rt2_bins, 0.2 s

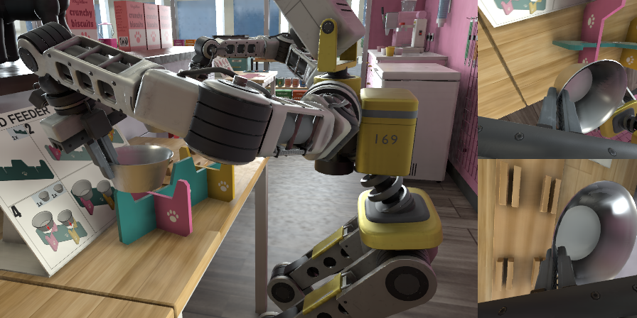R 501 -206 167, 33 16 -93, 84 39 37, 4. L 389 375 192, -14 -32 -94, -44 -83 34, 6. Base. Camera 17 911 408, 26 -92 -31, -96 -26 -2

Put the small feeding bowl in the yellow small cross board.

0 128 128 128 128 128 128 255 129 101 129 125 129 115 255 128 128 128
